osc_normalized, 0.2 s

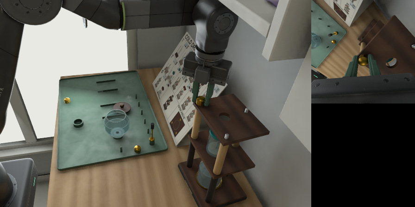R 674 17 305, 0 0 -100, 78 -63 0, 24. Base. Camera 416 -498 734, 19 76 -62, 97 -22 3

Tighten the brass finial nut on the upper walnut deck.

[-0.001, 0.001, -0.001, 0.001, -0.009, -0.659, 0.32, 0.000, 0.000, 0.000]
